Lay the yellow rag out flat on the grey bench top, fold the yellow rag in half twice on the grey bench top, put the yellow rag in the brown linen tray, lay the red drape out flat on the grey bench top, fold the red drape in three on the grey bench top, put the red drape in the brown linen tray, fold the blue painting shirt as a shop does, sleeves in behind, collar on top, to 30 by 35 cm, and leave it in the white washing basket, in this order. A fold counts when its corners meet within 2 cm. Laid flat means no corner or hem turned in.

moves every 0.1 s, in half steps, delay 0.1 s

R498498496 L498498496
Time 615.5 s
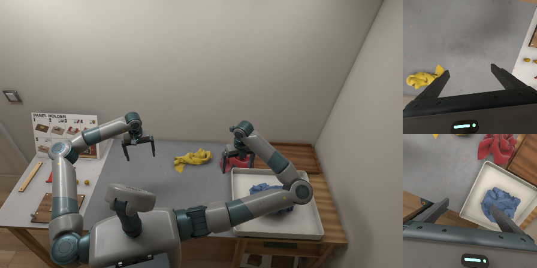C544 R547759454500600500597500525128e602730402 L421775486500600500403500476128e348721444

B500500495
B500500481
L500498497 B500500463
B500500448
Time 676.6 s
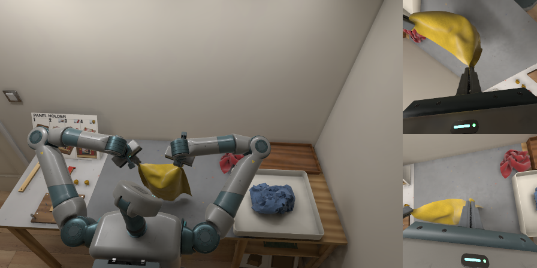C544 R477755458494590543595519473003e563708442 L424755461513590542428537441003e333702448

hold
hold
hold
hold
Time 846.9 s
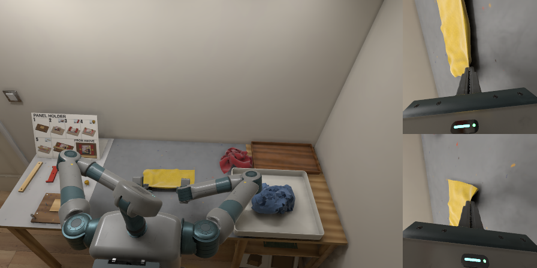C544 R479828470494575566493565425003e566772441 L423829472513575565500565424002e339755458

R499514475504500498500 L500514476504500501500
L498508487
L500502494
hold
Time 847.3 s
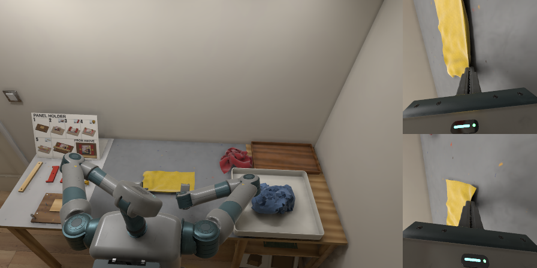C544 R479830467494574567493567426003e565775440 L422831470512574566500567425003e340759459

hold
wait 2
R500498497501500501507 L500498497501500499514
L500498497501500499508
L500502494
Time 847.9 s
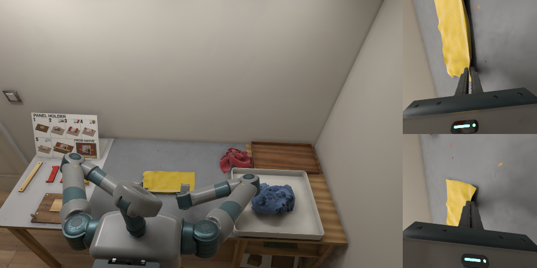C544 R479830467494574567493567426009e565776440 L422831470512573567500567426015e340759459

R500498497
hold
R500498497
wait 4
R500498497499500499500 L501500499499500501500
L500498497497500500500
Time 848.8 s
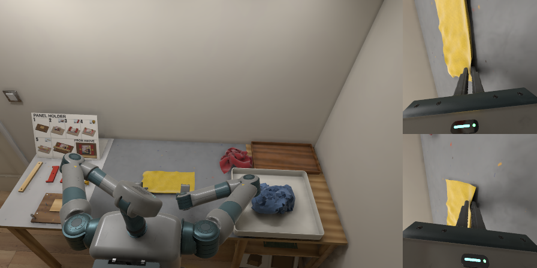C544 R479830466494574567493567426009e565776440 L422831470513574566500567426010e340759459

hold
hold
hold
hold
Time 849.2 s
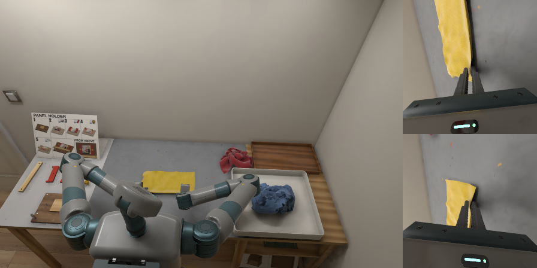C544 R479830466494574567493566426009e565775441 L422831470513574566500566425011e340758458

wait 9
R498498496493500502500 L500498494494500500500
R498496490487500502500 L499496489487500502500
R501492482476498503500 L499492480477500501500
R503490473466498502500 L497488468468502503500
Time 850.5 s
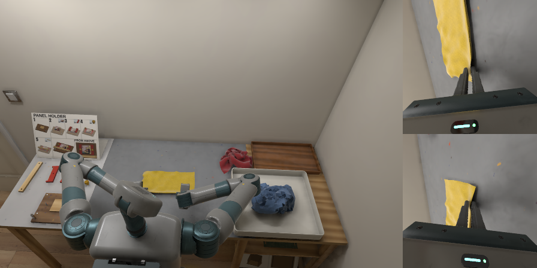C544 R479830465493578562493562422009e566774441 L422831468512578561500562421011e339756459

R507488466460498499500 L492484461462502503500
R508484464456498498500 L490480461459502506500e481430497
R516474471456496495500 L486470471458500508500
R523462480457492494500e524424500 L486460482458500508500
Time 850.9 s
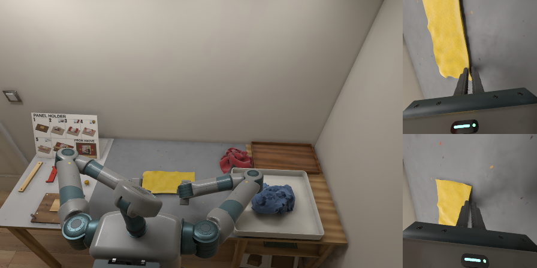C544 R480828460493590543494542410009e569766441 L421828463510590543497543410011e336746458

R531448490461488492500 L483446492459500506500
R537438495463482490500 L477438495462500506500
R544432496467478492500 L470434497466500507500
R551432498471474490500 L467434497469500507500
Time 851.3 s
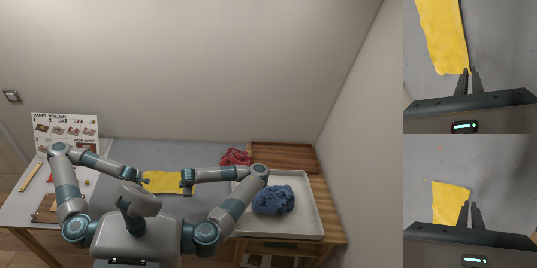C544 R486819459495597522504523403009e574752440 L417819462506597523496523403011e332733455

R561440498476472491500 L466442502473500506500
R567448501480468492500 L463450505479500505500
R571454508483468492500 L459458509482500505500e473468476
R571456514484466494500 L460460512485500505500
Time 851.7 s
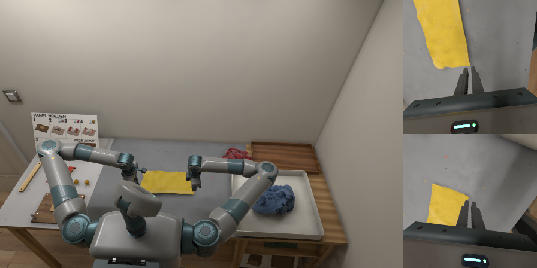C544 R496810460497600509522510403009e581744434 L411811463503599510495510401011e327726451

R570460521488466495500 L458464516487500505500
R572466525490466496500e534474466 L460468520489500503500e487490485
R575472525493466496500 L459474522492500503500
R578476525493466496500 L459480525493500502500
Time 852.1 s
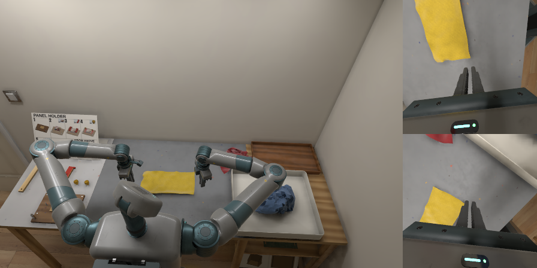C544 R508804464498600502540503408009e587740428 L405805466501600503495503400011e323723447

R579480526496466496500 L459488525
R575482528497466497500 L463490526
R562488524499472499500 L470494521499500501500
R545492516499480499500 L478496515
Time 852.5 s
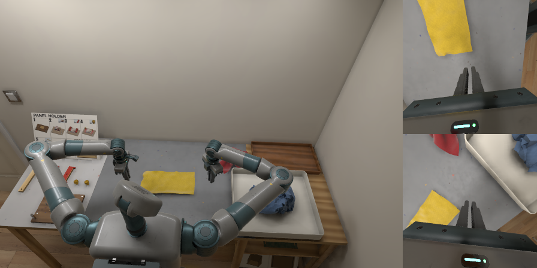C544 R520802468499600500556500417009e592739422 L399804471500600501495501400011e319724444

R526496507500488500500
L493498502
R504498498501498499500
L499498499
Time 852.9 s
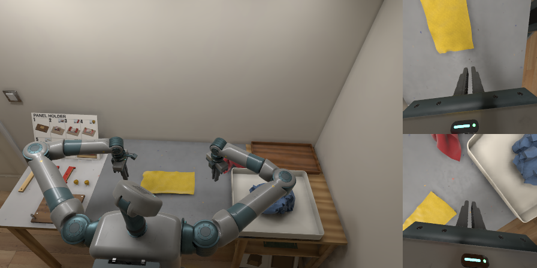C544 R524801469499600499561500420009e593739420 L397804472500600500495500400011e318724444

hold
hold
hold
hold
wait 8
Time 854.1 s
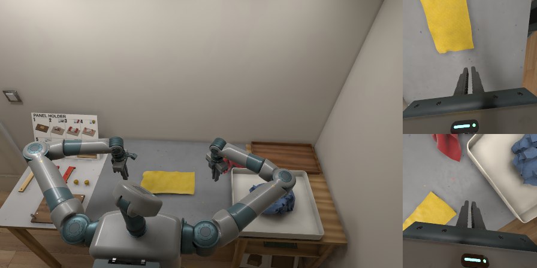C544 R524801469500600500561500420009e593739420 L397804472500600500495500400011e318724444

R487500496500494500540 L507502507500492500540
R476504494500488500540 L518506516500484500540
R456510495500480500540 L533512532500474500540e540498531
R442514496500474500540 L543516545500464500540
R430518493500470500540e457506550 L552518550500458500540
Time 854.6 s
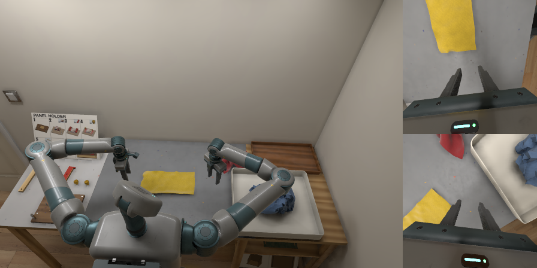C544 R519803469500600500566500425067e590740424 L400805475500600500504500400064e323724448

R426518492500468500538 L555518553501454499540
R425518491500468500500 L555520550501454499530
R425516491500468500500 L556520548503454500500
R426518492500468500500 L556520545503454500500
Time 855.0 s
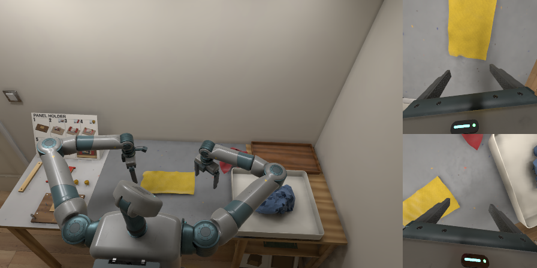C544 R508806468500600500578500438120e583741432 L409808484500600499530500404120e333725455

R427520494500470500500 L557518544503454500500
R429522495501472501500 L554518538501452499500
R429522495501472501500 L554518533501452499500
R430522493501472501500 L551520527500454500500
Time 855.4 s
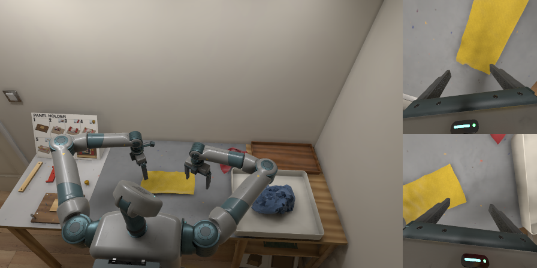C544 R496809467500600500588500452120e575744440 L418812491500600500554500416120e343727460

R429522492500474500500 L552518526500454500500e559508527
R430520493500476500500 L552516520500454500500
R432516495500476500500 L552514517503454500500
R435514495500476500500 L550512516503454500500
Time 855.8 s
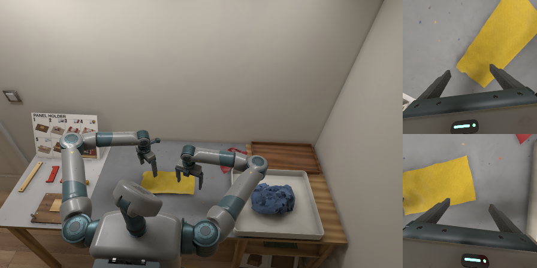C544 R485813467501600500594499465120e565746447 L427815495500600499574500433120e352728464

R436512493501478501500 L549510517503454500500
R436512493501478501500 L547510516501454499500
R437514492501480501500 L546512518501454499500
R436516493500480500500e441508530 L547514516501454499500
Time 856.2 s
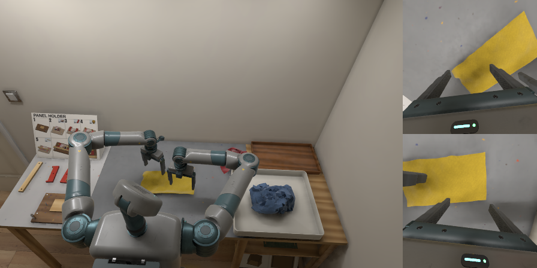C544 R474815466500600500598500478120e556748452 L435817498500600500589500454120e360729467

R435520495500480500500 L549514515500454500500
R429526498500480500500 L554520512500454500500
R426534498500480500500 L558526507500454500500e566516514
R425552499500480500500 L558548504503460500500
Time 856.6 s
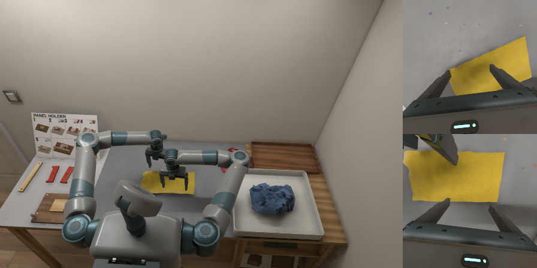C544 R463819466501600500599499489120e545750457 L443820501500600499598500479120e369732469

R431566502501484501500 L553564505503466500500
R445568501501488501500 L541566502501476499500
R463556502 L527556500500486500500
R480534501 L514532499
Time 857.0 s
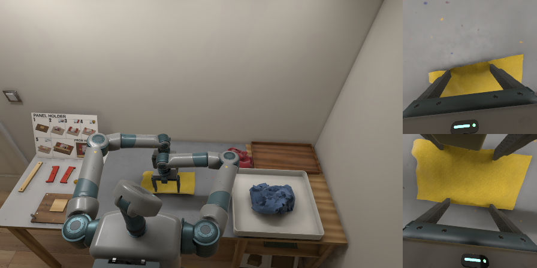C544 R454828466501600500600499497120e537755459 L451829501500600500600500496120e376736470

hold
L501502499
hold
hold
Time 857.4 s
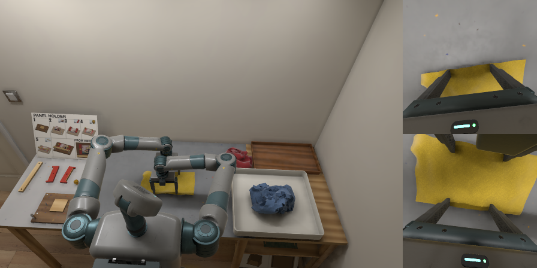C544 R451833466500600500600500499120e535758459 L453833502500600500600500499120e378739470

hold
R500500497 L501500499
R500502497 L500504497
R500506497 L500508497
R500508500 L500510497
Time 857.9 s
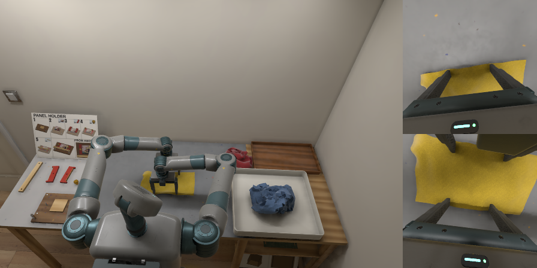C544 R451833466500600500600500499120e535758459 L453833502500600500600500499120e378739470

R500508500 L500510497
R500510500
hold
hold
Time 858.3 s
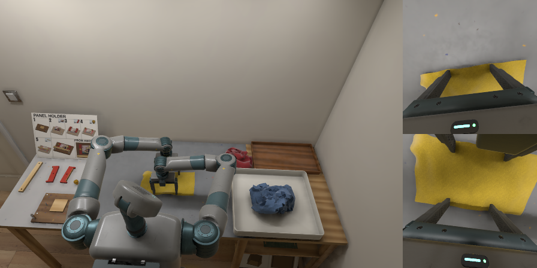C544 R451833466500600500600500499120e535758459 L453833502500600500600500499120e378740470

R501510499499500499490 L500508497500500500490
R501508499499500499490 L500508497500500500490
L500508497500500500490
R501506499
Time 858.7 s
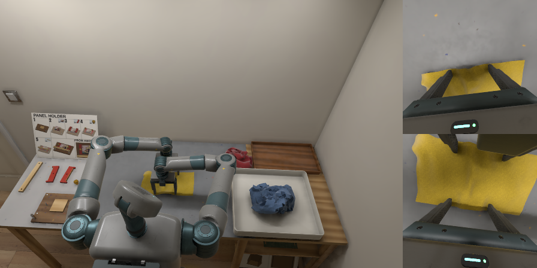C544 R451833467500600500600500499111e535758459 L453833502500600500600500499111e378740470

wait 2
R501506499500500500504
L499508499500500500504
R501506499500500500497
L499508499500500500497
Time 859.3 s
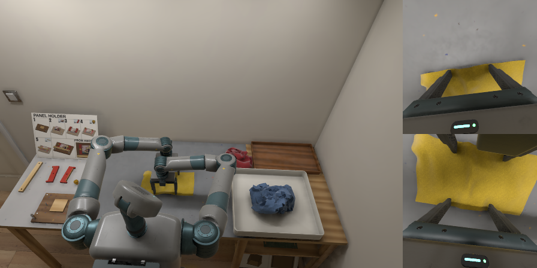C544 R451833467500600500600500499112e535758459 L453833502500600500600500499114e378740470

hold
hold
R500506497499500499492 L499508499500500500492
hold
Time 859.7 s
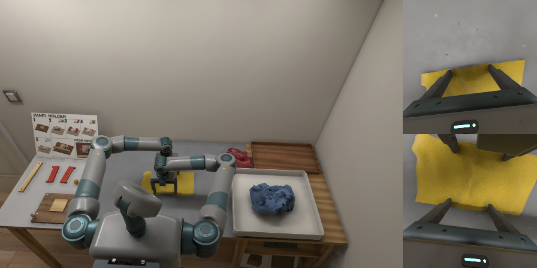C544 R451833467500600500600500499104e535758459 L453833502500600500600500499104e378740470

hold
L500506497
hold
hold
R500506497500500500492 L500506497500500500492
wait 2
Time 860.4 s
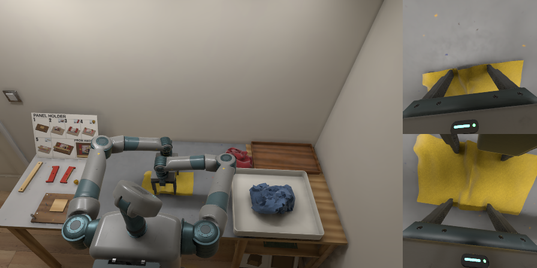C544 R451833467500600500600500498096e535758459 L453833502500600500600500499096e378740470

L497508497
hold
hold
R503506497499500499491 L499508499500500500491
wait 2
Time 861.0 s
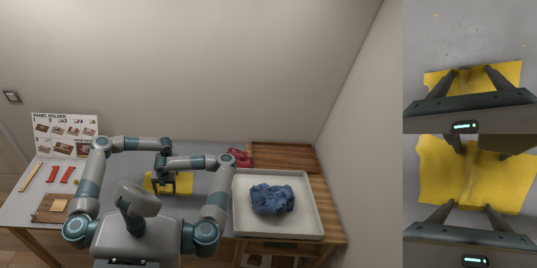C544 R451833467500600500600500498087e535758459 L453833502500600500600500499088e378740470

hold
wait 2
R500506497500500500490 L498506496500500500490
hold
L500508497
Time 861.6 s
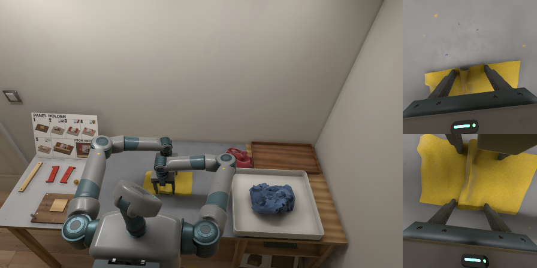C544 R451833467500600500600500498078e535758459 L453833502500600500600500499078e378740470

hold
hold
hold
R501506499499500499490 L500508497500500500490
hold
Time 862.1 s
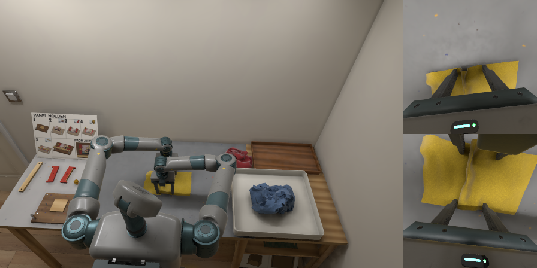C544 R451833467500600501600500498068e535758459 L453833502500600500600500499078e378740470

hold
L497506497
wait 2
R503508497500500500490 L499508499500500500490
hold
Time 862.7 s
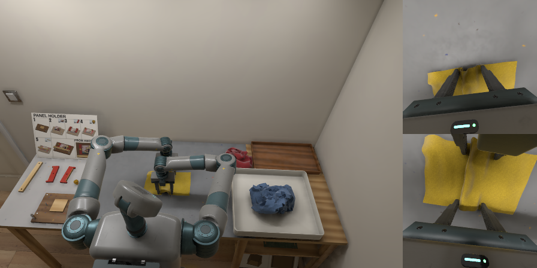C544 R451833467500600500600500498068e535758459 L453833502500600500600500499068e378740470

R503506497
L500506497
hold
R500506497
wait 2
R500506497499500499490 L498508496500500500490
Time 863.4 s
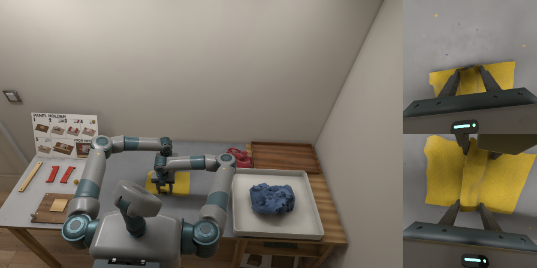C544 R451833467500600500600500498058e535758459 L453833502500600500600500499058e378740470

hold
hold
L499506499
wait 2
R503506497500498500490 L500506497500500500490
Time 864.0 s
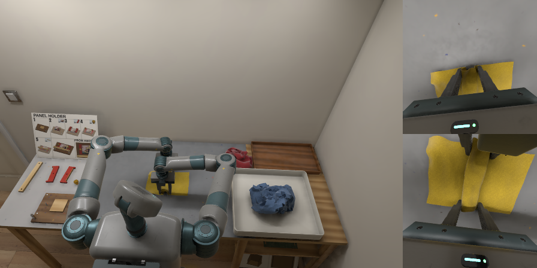C544 R451833467500600500600500498048e535758459 L453833502500600500600500499048e378740470

hold
L500508497
L500508497500500500497
hold
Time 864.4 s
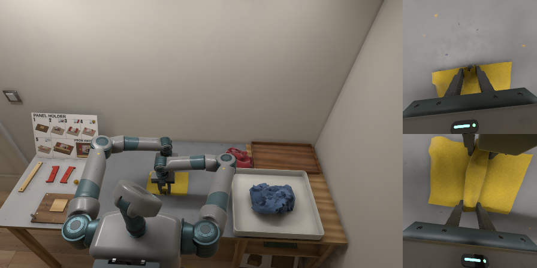C544 R451833467500600501600500499038e535758459 L453833502500600500600500499039e378740470

hold
L497506497
R500508497
L497508497
L500508497500500500505
R503506497
L500508497500500500497
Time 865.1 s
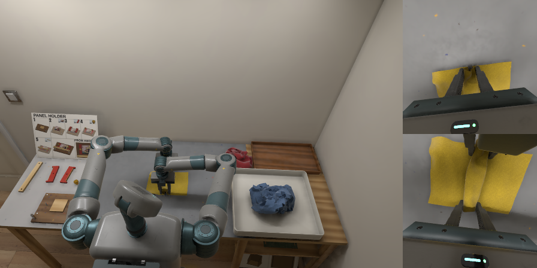C544 R451833467500600501600500499038e535758459 L453833502500600500600500499041e378740470

hold
hold
hold
L497506497
hold
hold
L500508497
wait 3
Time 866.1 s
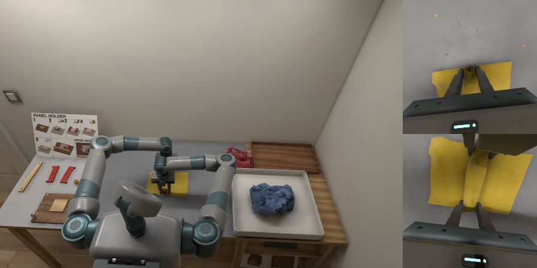C544 R451833467500600501600500499038e535758459 L453833502500600500600500499038e378740470

hold
R500508497
L499506499
hold
R503506497
L500508497
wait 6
L499506499
R500508497
hold
L500508497
R503506497
hold
hold
hold
L500506497
hold
hold
L499508499
hold
hold
hold
R501508499 L500506497
hold
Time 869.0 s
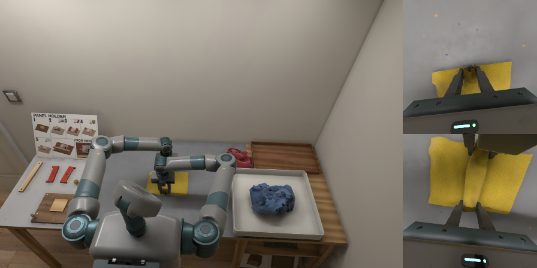C544 R451833467500600501600500499038e535758459 L453833502500600500600500499038e378740470

hold
R501506496499500499492 L500508497500500500493
hold
hold
hold
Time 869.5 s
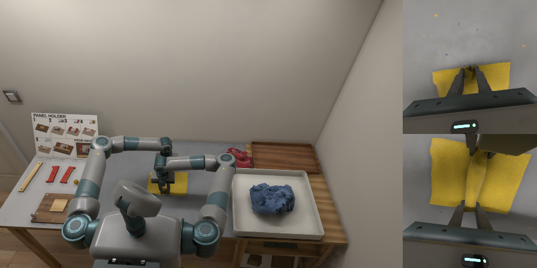C544 R451833467500600500600500499031e535758459 L453833502500600500600500499031e378740470

hold
L497506497
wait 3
R501506499500500500493 L500506497500500500493
L500508497
hold
hold
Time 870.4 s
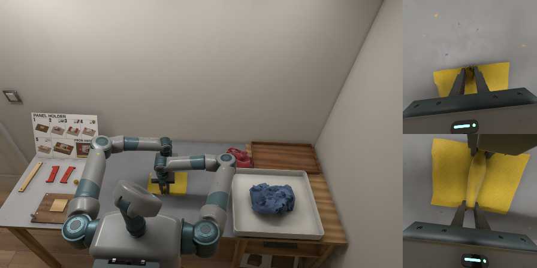C544 R451833467500600501600500499024e535758459 L453833502500600500600500499025e378740470

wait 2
R500508497499500499497 L499506499499500501496
hold
R501506496 L499508499
hold
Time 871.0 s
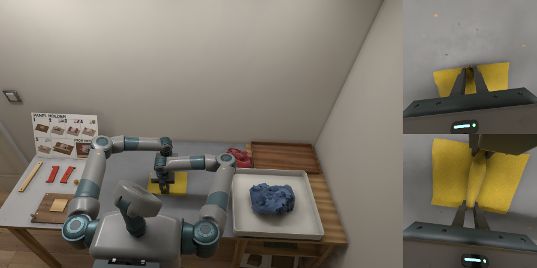C544 R451833467500600500600500499022e535758459 L453833502500600500600500499022e379740470

hold
hold
R501506499500500500495 L498508496501500501495
hold
hold
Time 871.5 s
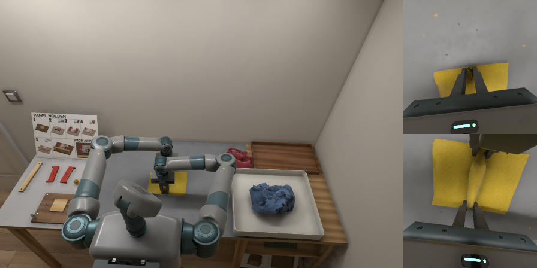C544 R451833467500600501600500499018e535758459 L453833502500600500600500499019e379740470

L497506497500500500500
hold
hold
hold
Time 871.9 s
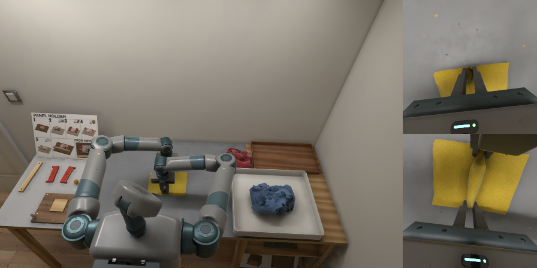C544 R451833467500600501600500499018e535758459 L453833502500600500600500499018e378740470

R503508497499500499495 L500508497500500500495
hold
R501506499
hold
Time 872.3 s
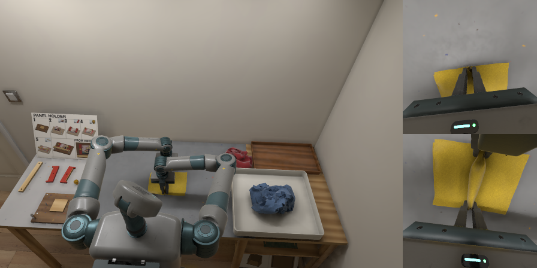C544 R451833467500600500600500499014e535758459 L453833502500600500600500499015e378740470

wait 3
R503506497500500500496 L497508497500500500495
L497506497500500500504
hold
L499508499
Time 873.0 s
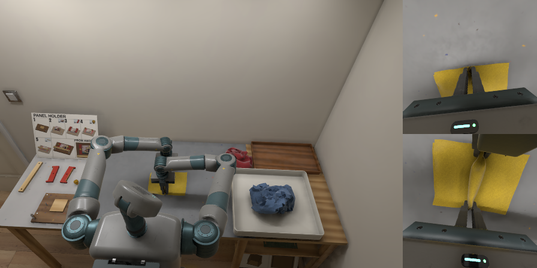C544 R451833467500600500600500499012e535758459 L453833502500600500600500499012e378740470

hold
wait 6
R500508497499500499494 L498508496500500500490
R500506497499500499494
R500506497 L497508497500500500495
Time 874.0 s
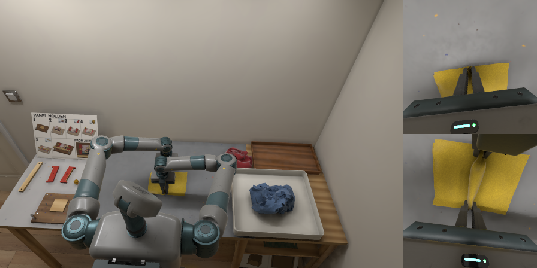C544 R451833467500600501600500499004e535758459 L453833502500600500600500499006e378740470

hold
L497506497
hold
L497508497499500501490
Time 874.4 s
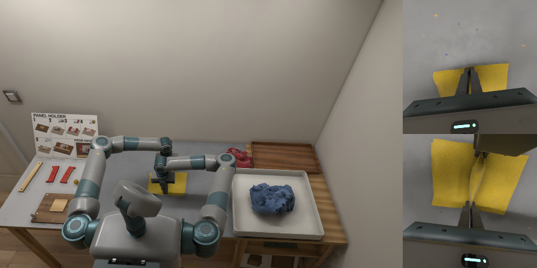C544 R451833467500600500600500499004e535758459 L453833502501600500600499499006e378740470

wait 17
L497506497
hold
L497508497
hold
hold
hold
hold
R500508497
hold
R500506497
hold
hold
hold
hold
hold
hold
L497506497
hold
L497508497
hold
hold
hold
hold
hold
hold
hold
R500508497
hold
R500506497
hold
hold
R500498497 L497498497
R500488497 L498488496501500501500
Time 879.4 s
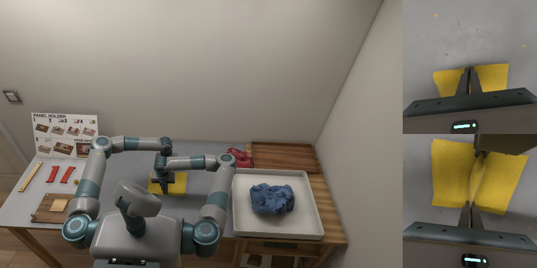C544 R451833467500600500600500499004e535758459 L453833502500600500600500499006e378740470

R500470497 L498468496
R500450494 L500450497
R500438494 L500438497
R498434496 L500438497
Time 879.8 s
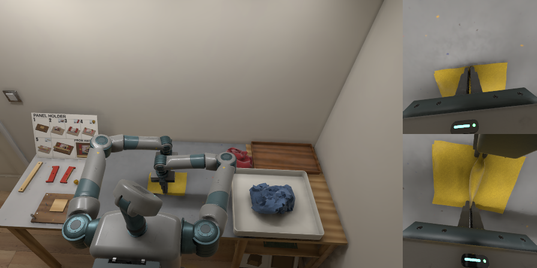C544 R451829467500600500600500499004e535755460 L453828502500600500600500499006e377736470

R499436499 L500438497
R499434499 L500438497
R496436499 L499438499
R493436496 L494438497
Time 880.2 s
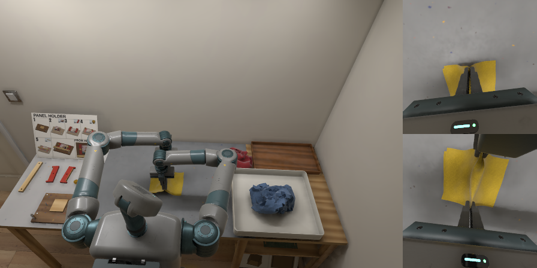C544 R451818466500600500600500499004e535748460 L453819501500600500600500499006e376730470

R487440496 L487438502
R481442497 L480440504
R470448497 L470444503
R462454498 L459454501
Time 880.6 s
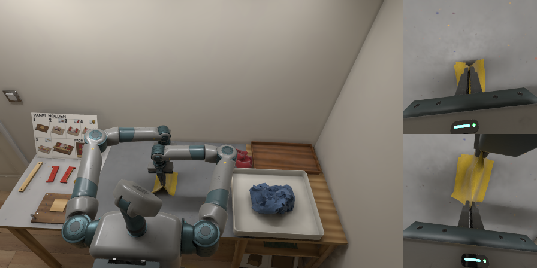C544 R449809466500600500600500499004e532742461 L451809502500600500600500499006e373725469

R450462501 L449464500
R443470503 L445472498
R439480502 L441478500
R442486499 L442482499
